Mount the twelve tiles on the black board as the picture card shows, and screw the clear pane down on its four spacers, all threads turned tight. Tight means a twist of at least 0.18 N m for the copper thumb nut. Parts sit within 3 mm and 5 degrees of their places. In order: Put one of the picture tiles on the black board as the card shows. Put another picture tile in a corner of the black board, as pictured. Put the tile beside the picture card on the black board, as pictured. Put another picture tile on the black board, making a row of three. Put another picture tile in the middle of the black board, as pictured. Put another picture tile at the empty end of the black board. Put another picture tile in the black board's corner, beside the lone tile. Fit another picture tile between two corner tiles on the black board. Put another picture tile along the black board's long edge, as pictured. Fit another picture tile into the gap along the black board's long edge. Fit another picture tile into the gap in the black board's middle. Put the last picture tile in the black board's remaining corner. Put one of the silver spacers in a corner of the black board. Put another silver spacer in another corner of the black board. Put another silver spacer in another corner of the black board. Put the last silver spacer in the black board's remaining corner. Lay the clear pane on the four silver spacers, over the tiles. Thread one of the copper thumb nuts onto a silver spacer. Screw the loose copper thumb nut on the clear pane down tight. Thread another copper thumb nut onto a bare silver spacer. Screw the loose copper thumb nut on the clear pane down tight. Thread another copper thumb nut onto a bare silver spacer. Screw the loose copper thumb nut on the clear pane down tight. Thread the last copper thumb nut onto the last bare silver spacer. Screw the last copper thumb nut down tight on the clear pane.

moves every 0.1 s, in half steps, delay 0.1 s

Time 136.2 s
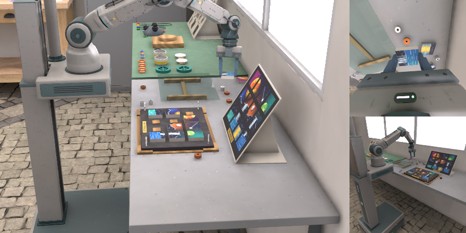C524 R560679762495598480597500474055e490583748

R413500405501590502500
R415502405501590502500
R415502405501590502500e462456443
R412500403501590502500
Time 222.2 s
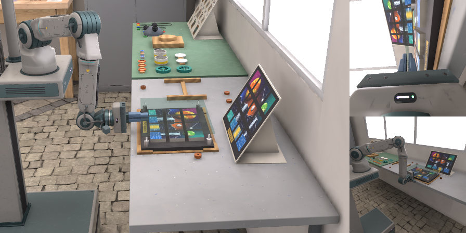C524 R478686669600498508502600501004e421600677

R498514501e503516497
R498508501
R497504499
hold
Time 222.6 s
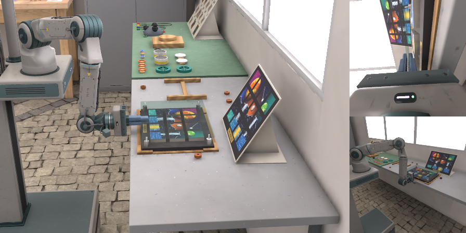C524 R477690669600498508502600501004e422603677

hold
hold
R496500501
R496506501
R498506501501500497500
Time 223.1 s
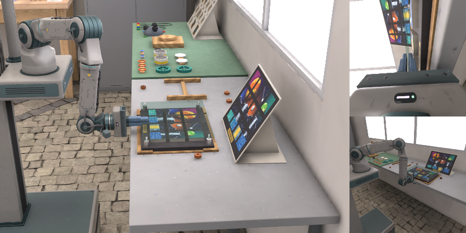C524 R477690669600498508502600501004e422604677

R497504499
hold
R497500499500500500515
R499498498500500500507
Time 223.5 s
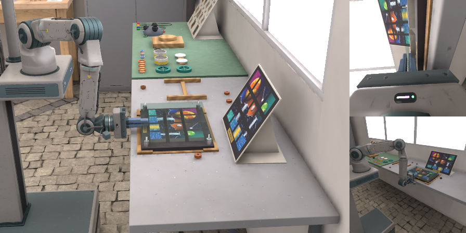C524 R477692669600499508501600501004e422605677

R498500501
hold
hold
hold
